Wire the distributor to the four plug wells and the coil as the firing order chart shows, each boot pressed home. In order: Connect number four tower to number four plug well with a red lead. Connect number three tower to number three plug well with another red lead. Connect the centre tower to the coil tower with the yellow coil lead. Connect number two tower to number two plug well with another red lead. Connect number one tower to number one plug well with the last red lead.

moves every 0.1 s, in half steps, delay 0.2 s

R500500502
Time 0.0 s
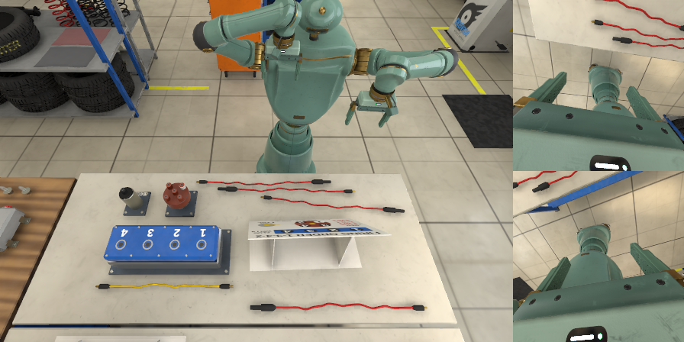C558 R521646442503600501401503511110e455620461 L595667408500600500400500505110e657629442

hold
R502500502500500498500 L500498502
R504500504502500496500 L500498502
R508502506506500494500e498500502
R512504509508502490500e496502502
R515504513509502488500e492506502
R519504515511502484500e492508500
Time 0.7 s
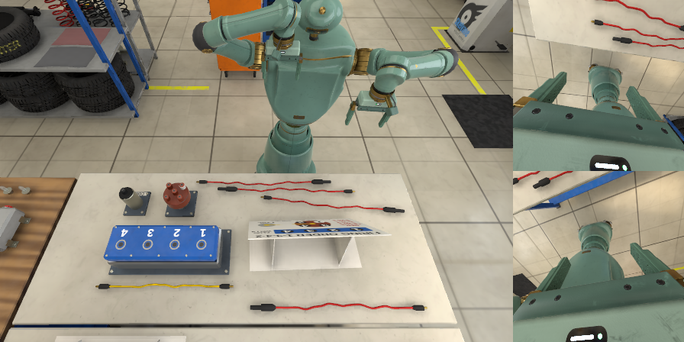C558 R522646443506600504401506511110e454620461 L595667408500600500400500505110e657629442

R523502517515504481500e490510500
R527500521519506479500e488510501
R533496525521508475500e488512501
R537490528525510471500e486514501
R541484532529514469500e484516501
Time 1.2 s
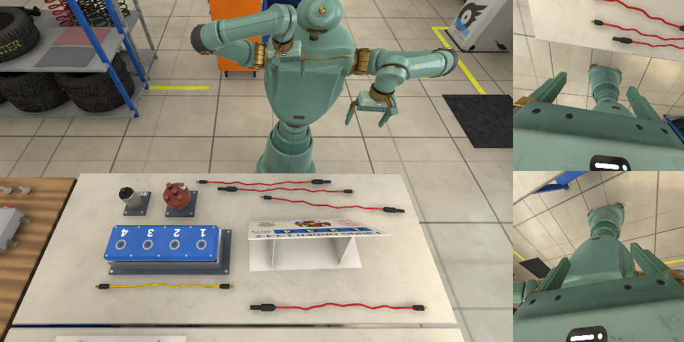C558 R528647447523596517403520517110e452622461 L595667408500600500400500505110e657629442

R545476532533518467500e484516501
R549466532540522464500e482518501
R551454530546526462500e480520503
R549442524552528460500e482520503
R547428514560532461500e480522503
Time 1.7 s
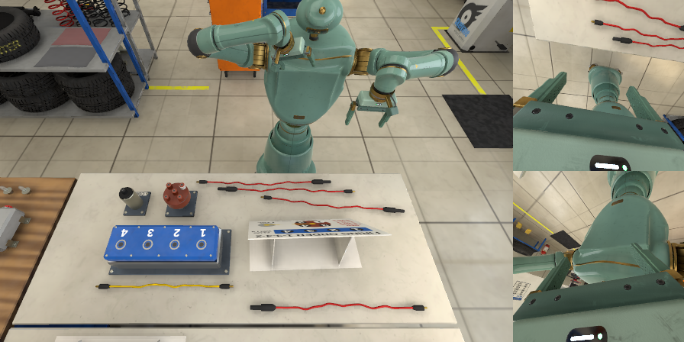C558 R539642455554576537417538541110e448626461 L595667408500600500400500505110e657629442

R544416502566536461500e480522505
R537408488572538463500e478526505
R527402467580540464500e478524507
R516400445588542466500e478522509
R505408424594542468500e478528507
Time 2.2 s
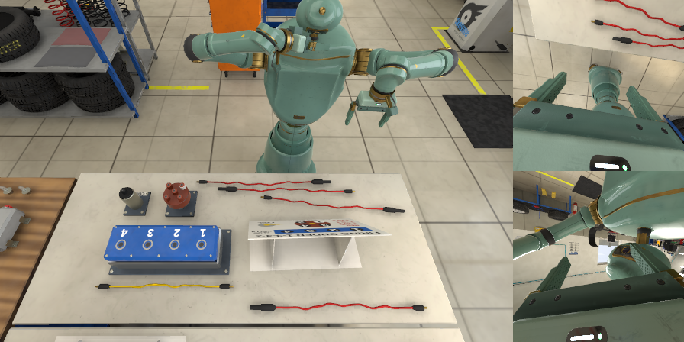C558 R549622455586525544450523583110e444631462 L595667408500600500400500505110e657629442

R492418404600542468500e478528509
R479436385605540471500e477526511
R466460372607538473500e477528511
R456486362611538473500e479526511
R448506356611538473500e481522511
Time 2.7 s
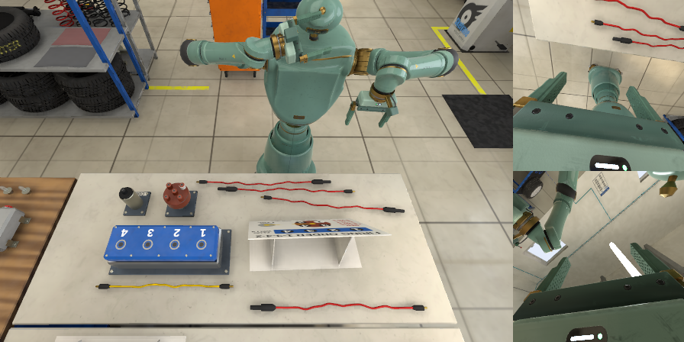C558 R548603433596474506481449584110e438636464 L595667408500600500400500505110e657629442

R438518357605542477500
R430530365601544480500
R425542385595544480500
R422556404593542480500e494500510
R421570426591538482500e495494512
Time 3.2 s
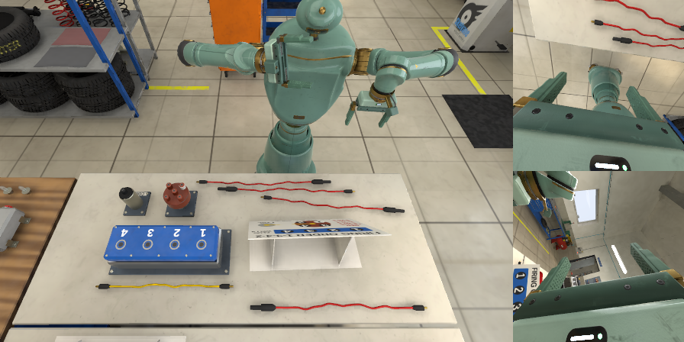C558 R531608396578483440481402504110e434639468 L595667408500600500400500505110e657629442

R428578453587534484500e495494512
R433582475583532486500e498494510
R438582495581530488500e497490512
R445576512575528489500e498492510
R453572526568524493500e498492510
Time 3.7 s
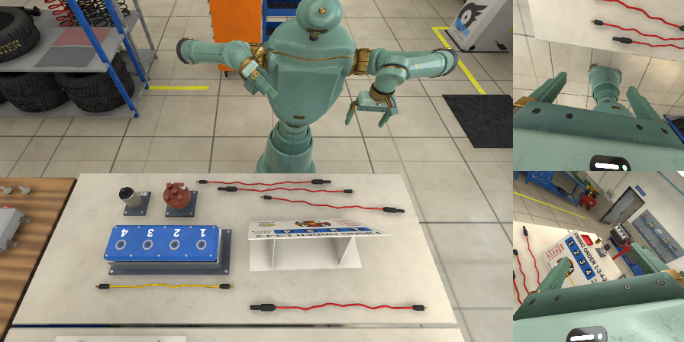C558 R513626385557530423458430442110e433638471 L595667408500600500400500505110e657629442

R458564536562520495500e500492508
R464552542558518497500e500492508
R468544545552514498500e500494506
R472536547546512500500e500494506
R476530547542510500500e500496504
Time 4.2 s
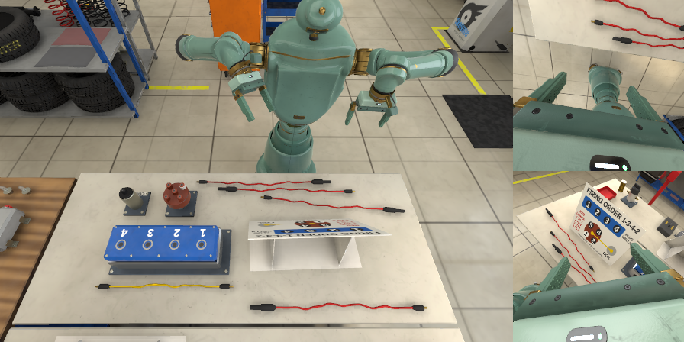C558 R503641393547566442442473423110e432637474 L595667408500600500400500505110e657629442

R480522543536508502500
R482516539530506501500
R484512535526504501500
R487508529520504503500
R491504522514502503500e500500498
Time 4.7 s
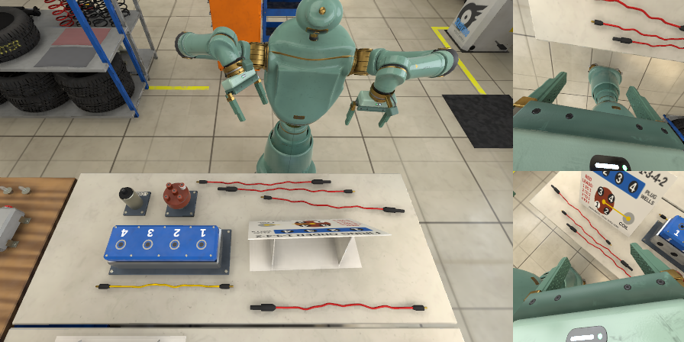C558 R498647403543581461437496423110e432636476 L595667408500600500400500505110e657629442

R495504516512500503500
R496504510508500500500
hold
R500498502
hold
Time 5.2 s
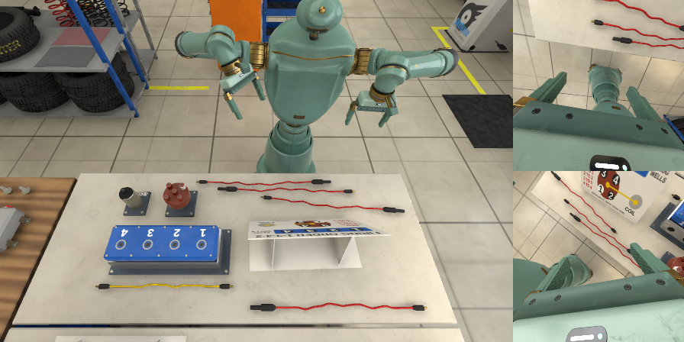C558 R496648407542585469436504424110e432636476 L595667408500600500400500505110e657629442

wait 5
R500498502
hold
hold
L508510500502502500460
L520524499506504500460
R502500502 L538544496512506499460
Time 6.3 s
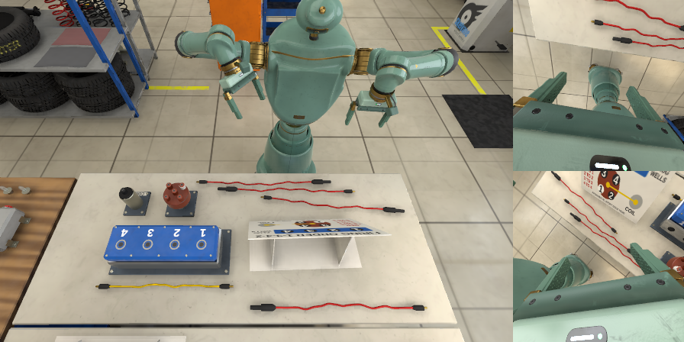C558 R496648407542585469436504424110e432636476 L595667408500600501400500506110e657629442

L552562494516510497468
L562574495518512497500
L566578495520514497500
L572576495520514497500
L576572495520514495500
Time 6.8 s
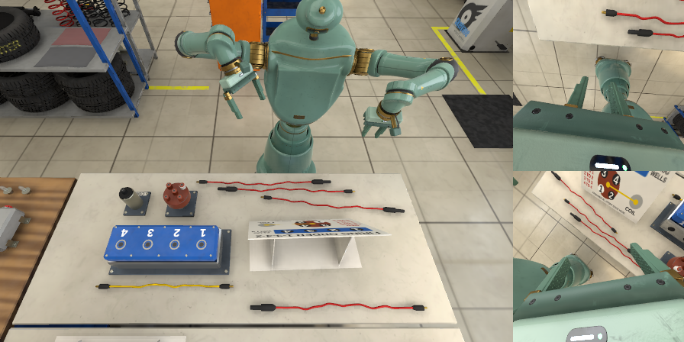C558 R496648407542585469436504424110e432636476 L608682406502599514401500514038e663638441

L586562500518516495500
L592548502516518495500
L600534502514518495500
L606526503512520495500
L610524503512522493500e525504523
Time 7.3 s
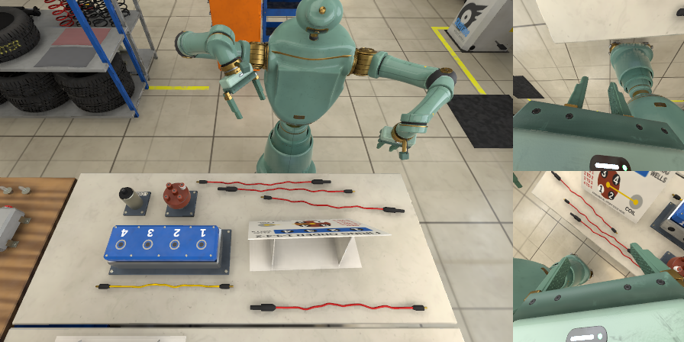C558 R496648407542585469436504424110e432636476 L634700405510594531405500531038e672651445

L610524503512520493500e519496521
L608522503510520492500e519502521
L610522503510522492500e517512517
L610522501510522490500e513512515
L610522501510520490500
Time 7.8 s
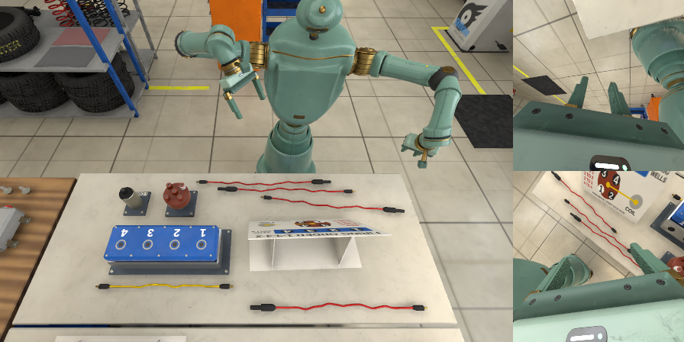C558 R496648407542585469436504424110e432636476 L661706406521590538412500547038e677652450

L610522501510520490500
L612524503510522490500
L614524501509522488500
L610522499509522488500
L602520501506520490500
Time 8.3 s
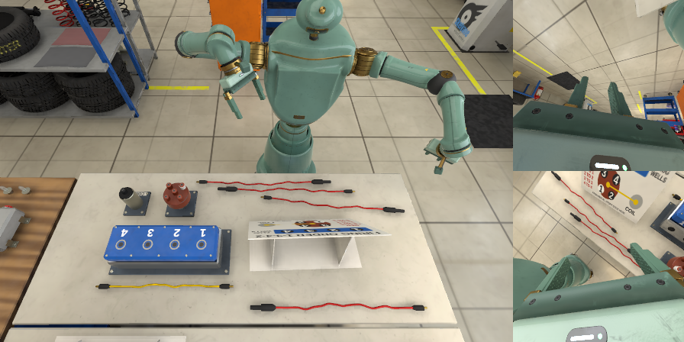C558 R496648407542585469436504424110e432636476 L691713407535584543422500563038e680658453

L590518500504518490500
L566512499502514492500
L540506496502510494500
L518500497
hold
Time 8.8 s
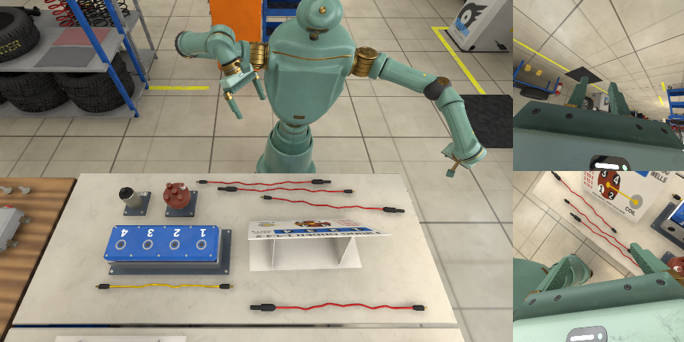C558 R496648407542585469436504424110e432636476 L714718407547578542433500574038e682666454

hold
hold
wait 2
L500500500 B501501498
B504504492
B509509483
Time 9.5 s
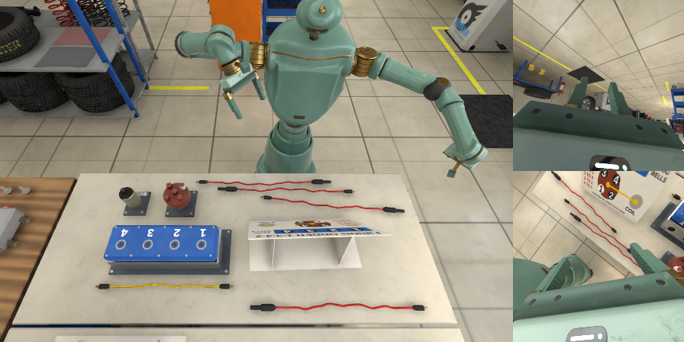C558 R496648407542585469436504424110e432636476 L715718407548577541434501575038e681666453

B514513475
B518516467
B521519461
B523522457
B525523454
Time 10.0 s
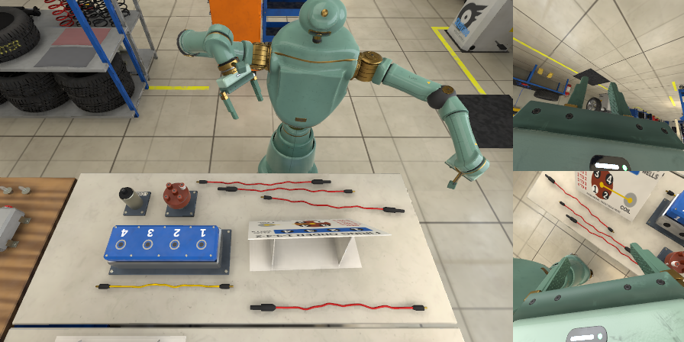C558 R492648406539585466429504430110e434636481 L710718385552577537441501581038e680666432

B526523453
B525523454
B523522457
B520519462
B517515469
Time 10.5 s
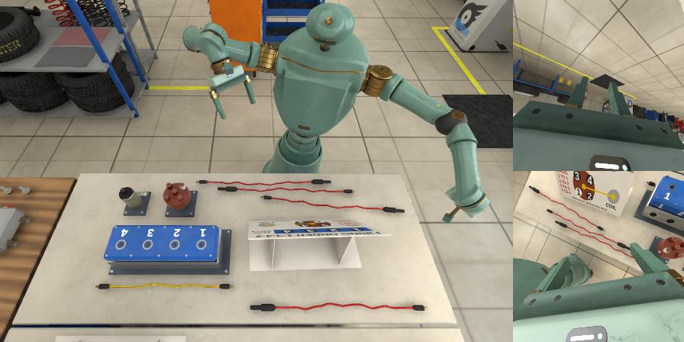C558 R483648404533585459418504443110e440636488 L695718347557577527455501589038e674666398

B513512476
B508508485
B504504492
B504507490
B508517476
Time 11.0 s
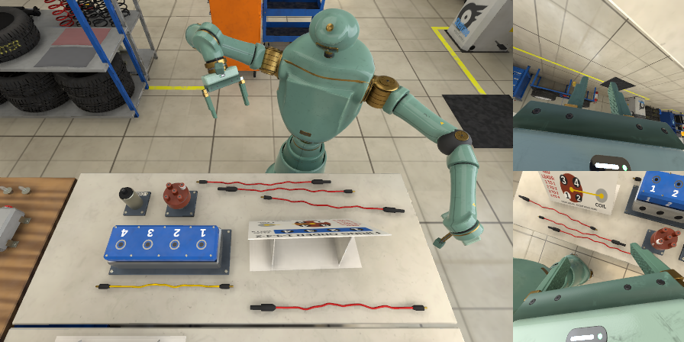C558 R479648403529585457413504450110e442636491 L685718328559577522463501593038e669666384

B514527459
B519536446
B522542438
B523543434
B522541437
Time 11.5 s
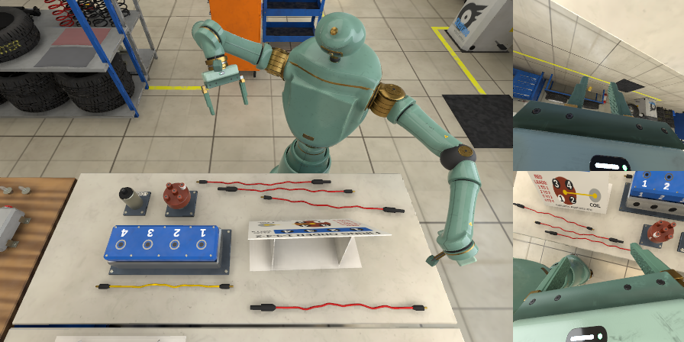C558 R477648406523585453407504463110e454636498 L670718302562577514477501597038e661666355

B520537444
B515529457
B509519473
hold
hold
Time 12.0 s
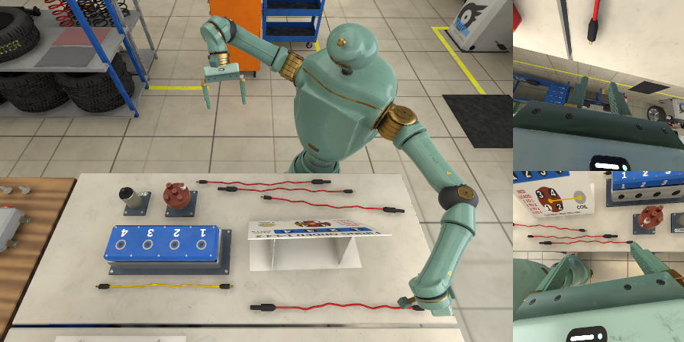C558 R474648409513585450402504481110e468636504 L645718271563577502496501600038e647666329

hold
hold
hold
hold
hold
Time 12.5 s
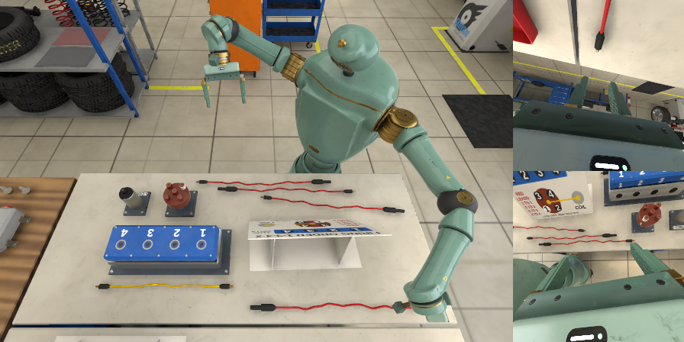C558 R474648410512585449402504483110e469636504 L642718268563577501497501600038e646666326

hold
hold
L500502498
L500506496500502502500
L500516494
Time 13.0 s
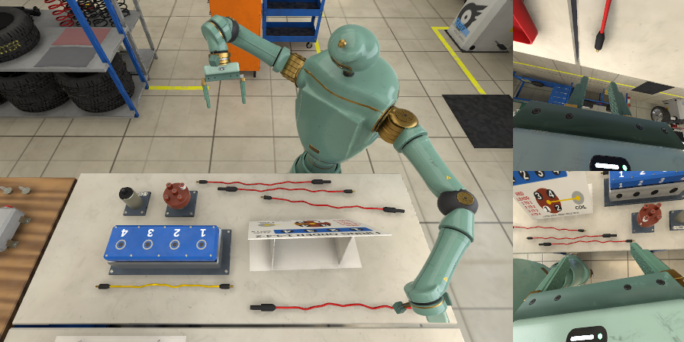C558 R474648410512585449402504483110e469636504 L642718268563577501497501600038e646666326

L502526496500502504500
L502534498
L502538498
L500532500
L500522500
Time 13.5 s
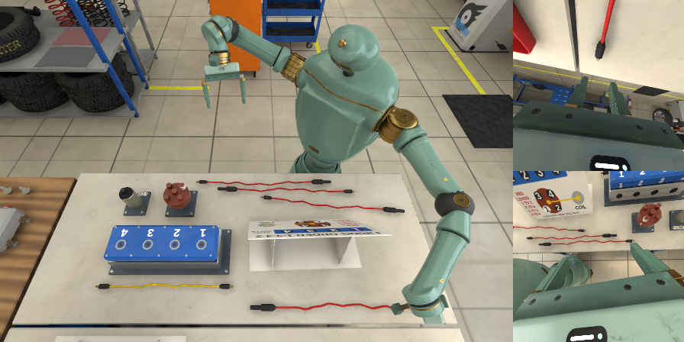C558 R474648410512585449402504483110e469636504 L642725267562579500499501600038e645669326

L500512500
hold
L500500502
hold
hold
hold
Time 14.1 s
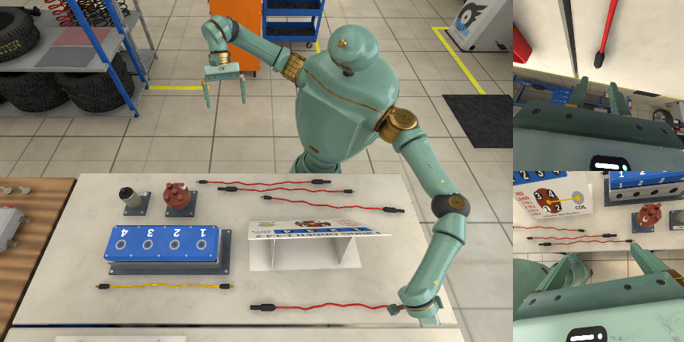C558 R474648410512585449402504483110e469636504 L642729267562579500499501600038e644671326

L498506498
L494516496
L492528494
L494536494498500498500
L496536496
L498532500
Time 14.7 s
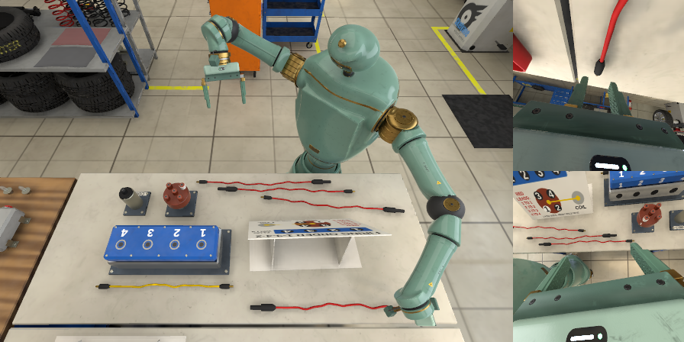C558 R474648410512585449402504483110e469636504 L641734266562579500499501600038e641673326

L500522500500500502500
L500514500
hold
hold
L500498502500500500462
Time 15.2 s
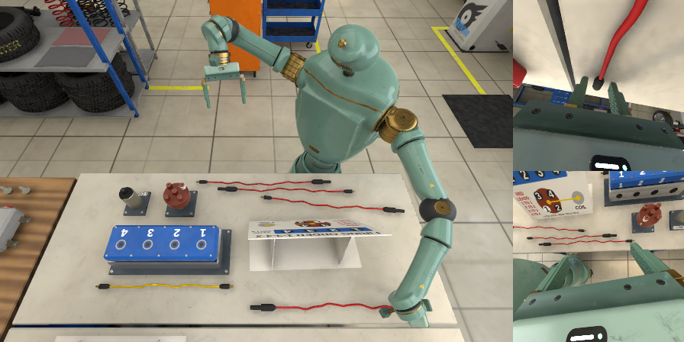C558 R474648410512585449402504483110e469636504 L641741266562579500498502600038e638677325

hold
hold
L502500500
L502498500
L500490500
L500478500
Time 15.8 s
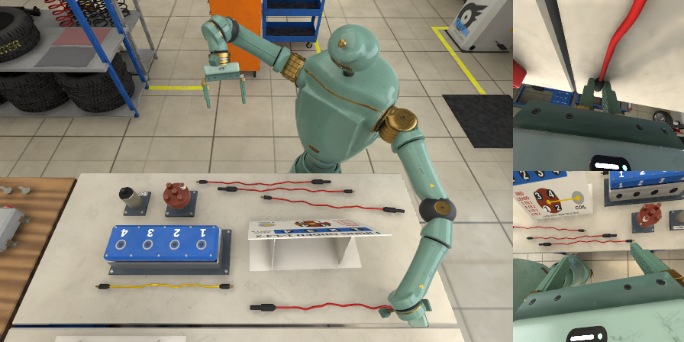C558 R474648410512585449402504483110e469636504 L641741266562579500498502600016e638677325

L502460500
L502448502
L502450502
L502464500
L502480500
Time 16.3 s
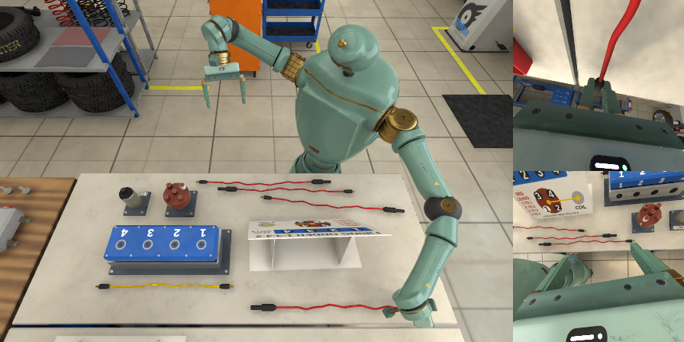C558 R474648410512585449402504483110e469636504 L641732266562579499499502600016e641672326

hold
hold
hold
R504502496500500500460 L502496504500498504500
R509504488498502500460 L502492510500496510500
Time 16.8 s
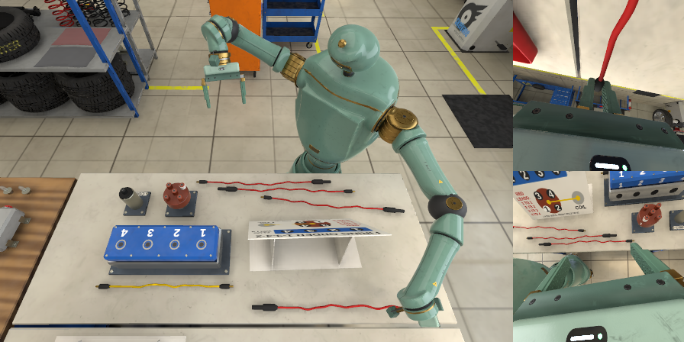C558 R474648410512585449402504483110e469636504 L641728266562579500498502600016e642671326

R513508477498504500460 L505484516499492518500
R519512469498504500473 L509478522499490526500
R524516461496504500500 L511472527499488532500
R526518457496504500500 L511470529498486534500
R526518457496506500500 L509464526496484534500
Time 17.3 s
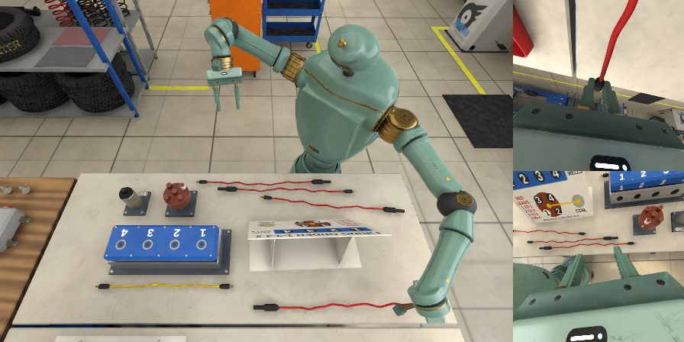C558 R477651404511585448401504485050e468635500 L642724269549587502492502600016e653668329

R528516457496506500500 L507458524496486534500
R528512457494508500500 L499444518496488536500
R530510457494508500500 L494426510494490534500
R530506459492508500500 L486410499495490532500
R530504459492510500500e507482474 L480398495495492532500
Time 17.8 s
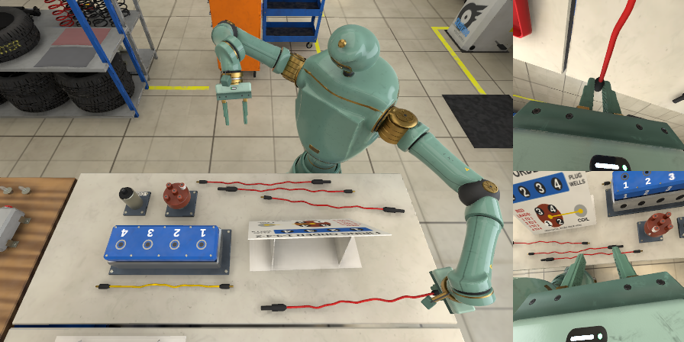C558 R484655393509583445401504490050e468634493 L644715275522597503481502598016e666665335

R528502459492512500500 L476390493495492532500
R530500459492510500500 L474388491493492530500
R530502459492510500500 L474392491493492530500
R530502459492510500500 L474390493493494530500
R530502459492510500500 L474390491491494530500
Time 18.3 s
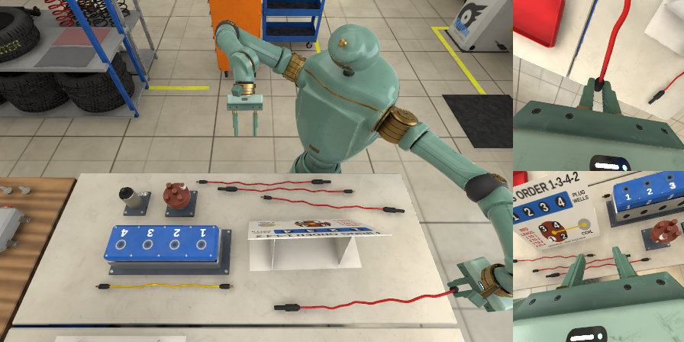C558 R492656380503579438400504500050e470629482 L638685274490599497472500596016e666659335

R530500461494510502500 L474390489491492530500e474456495
R530500459494512502500 L474388491491492530500e474452499
R530500461492510500500 L474388493489492530500
R528502465492508500500 L472390497489494528500
R521502471494508502500 L466392504489496528500
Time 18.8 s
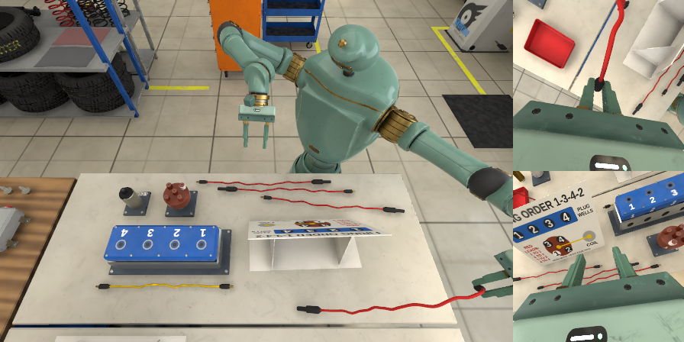C558 R500657369496575434401504510050e475624471 L631656271464592487466499594016e659647334

R513504481496506502500 L455398518489498526500
R508504490 L451406530491498526500
R504506496 L444408538491500526500
R502506498 L442408539491502526500
R502506500498500500500 L442410541491502524500
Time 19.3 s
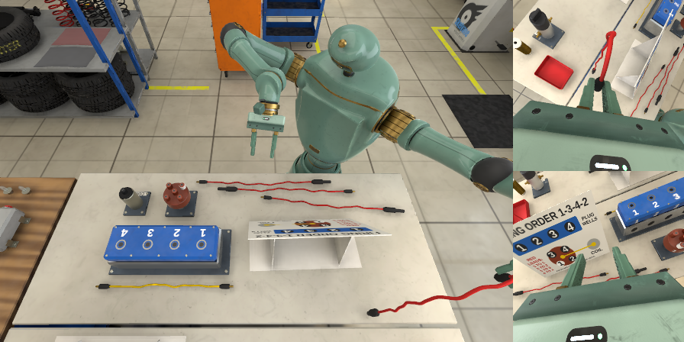C558 R505658363492573432401504515050e477623466 L622632274445581479463499593016e655638335

R502506500 L442408543491502524500
R500504500 L442406543491502526500
R500504500500502500500 L442406541491502526500
R502506500 L442408541493502524500
R502506500 L440408541491502524500
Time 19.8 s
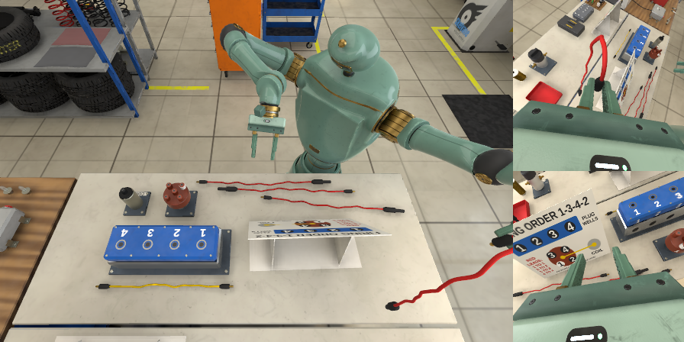C558 R505660363492572431401504515050e477623465 L604605286427563473464499593016e651630337

R502506500 L440408543491502526500
R502506500 L442408543491502526500
R502506498 L444408544491502526500e477466517
R502506498 L444408544491502526500
R500506500 L444406544491502526500
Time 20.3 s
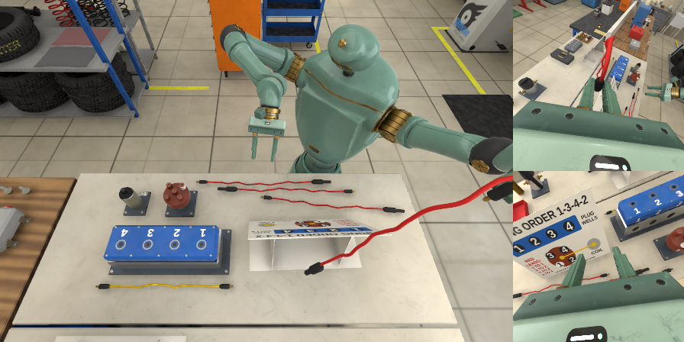C558 R505662362492572431401504516050e477624464 L588581297415543471467498594016e643621340

R500506500 L442406545491502526500
R502506500 L442410545491500524500
R502506500 L444420544493500520500
R502506500 L442444545
R502506500 L438476547500502500500
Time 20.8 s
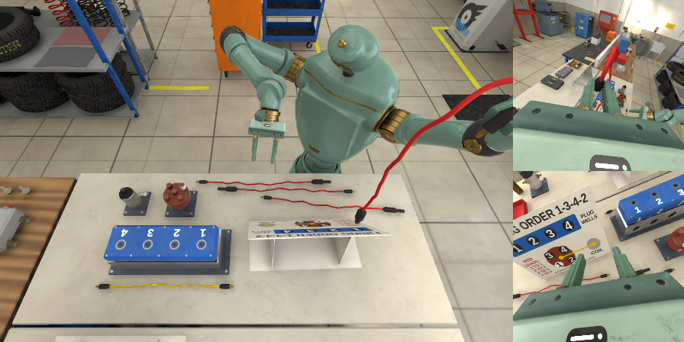C558 R505664362492572431401504516050e477625464 L572557309407522470469498595016e632610348

R502506498 L432514551505502486500
R500504498498502500500 L430542553509502474500
R500504500e502496500 L434554553509502468500
R500504500e502496500 L440556553510502466500
R502504500 L446552550509502468500
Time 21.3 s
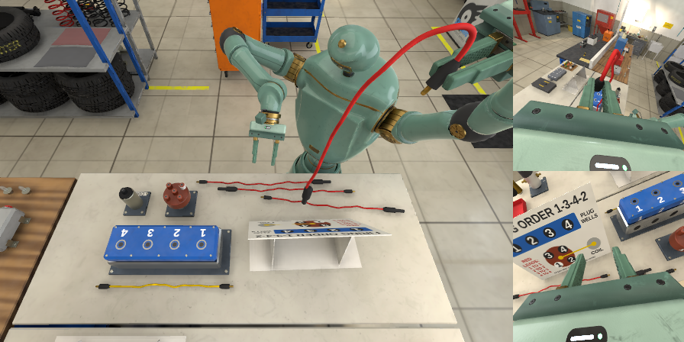C558 R506665361491572431401504517050e477625463 L554558323410533472470498595016e622606352

L450548544507502472500
R502502500 L456544540507502476500
R502502500 L460540536507502478500
R502502500 L467532531505502482500
R502502500 L473526525505500484500
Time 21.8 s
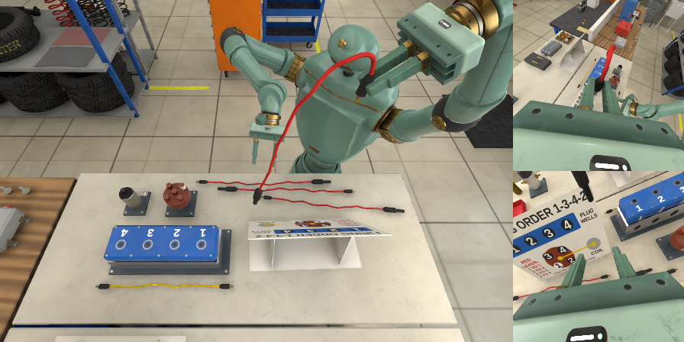C558 R506666361491571431401504517050e477625463 L541570334420555476471499596016e614604356

L479520521505500488500
R500500502 L483514517502500490500
R500500502 L487510511e476500507
L492506510500500496500e482504503
R502500500 L496504504
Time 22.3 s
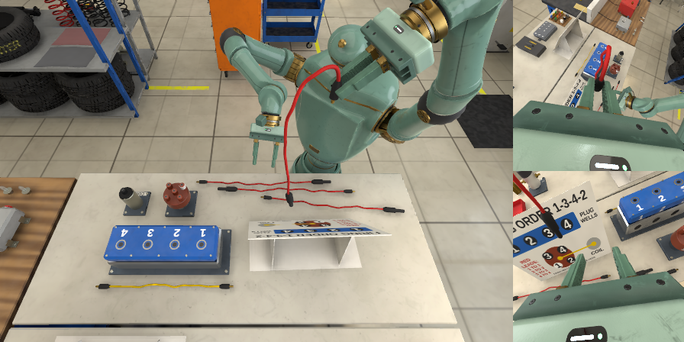C558 R506667361491571431401504517050e477625463 L534577340429567479471499596016e605603361

hold
L502498502
hold
hold
hold
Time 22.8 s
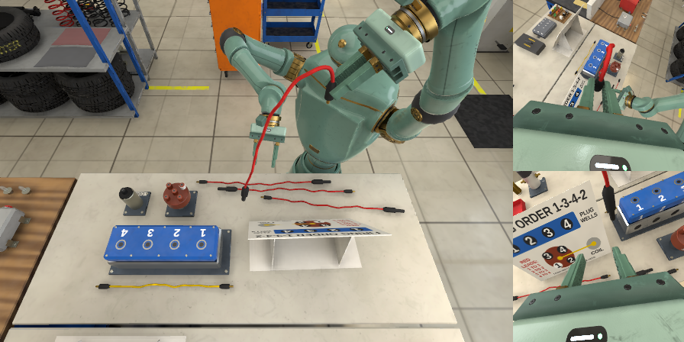C558 R506667361491571431401504517050e477625463 L533578341430568479471499596016e603603361

hold
hold
hold
L502498502
hold
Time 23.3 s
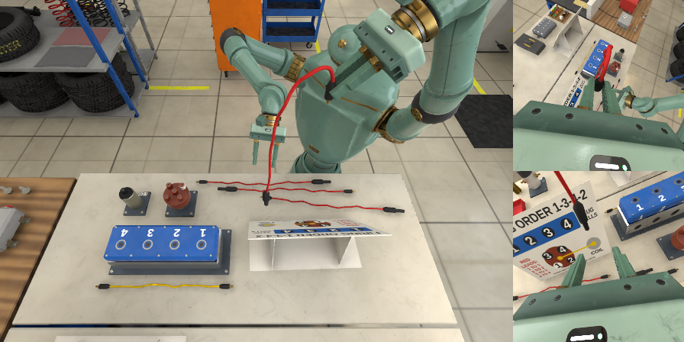C558 R506667361491571431401504517050e477625463 L533578341430568479471499596016e603603361

hold
hold
hold
hold
hold
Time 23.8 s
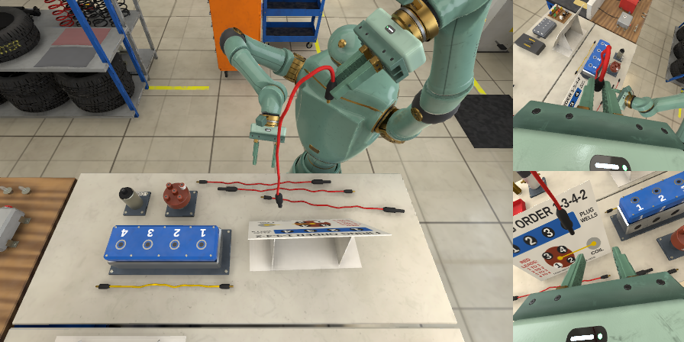C558 R506667361491571431401504517050e477625463 L533578341430568479471499596016e604603361

hold
hold
hold
hold
hold
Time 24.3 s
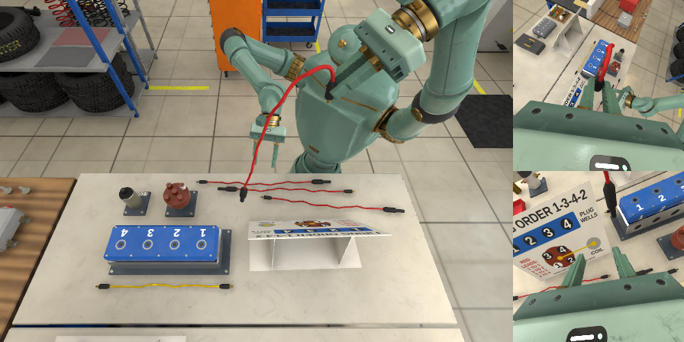C558 R506667361491571431401504517050e477625463 L533578341430568479471499596016e604603361

hold
hold
hold
hold
hold
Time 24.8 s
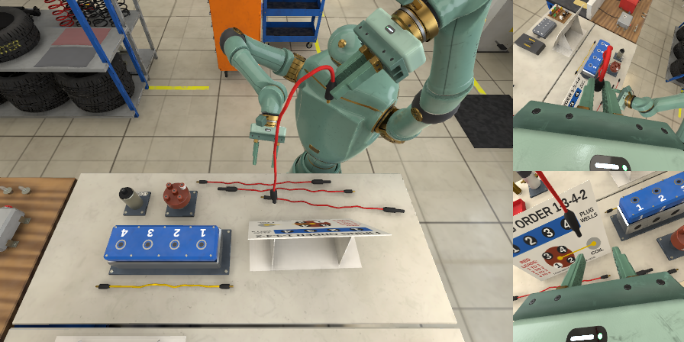C558 R506667361491571431401504517050e477625463 L533578341430568479471499596016e604603361

hold
hold
hold
hold
hold
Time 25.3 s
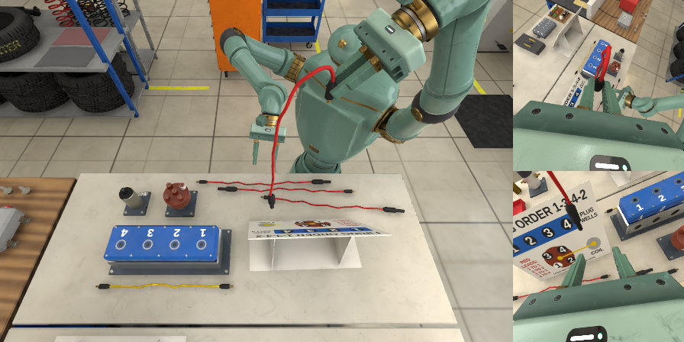C558 R506667361491571431401504517050e477625463 L533578341430568479471499596016e604603361

hold
hold
hold
hold
hold
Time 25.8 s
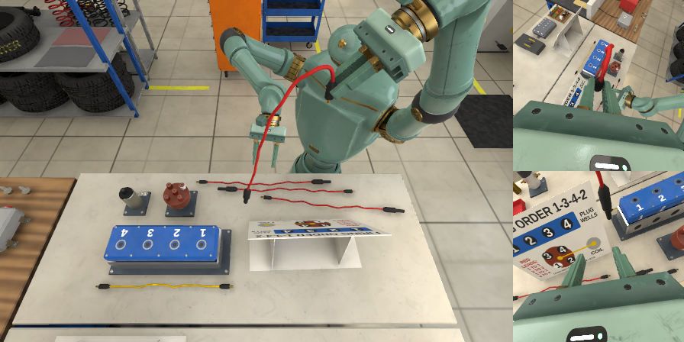C558 R506667361491571431401504517050e477625463 L533578341430568479471499596016e604603361

hold
hold
hold
hold
hold
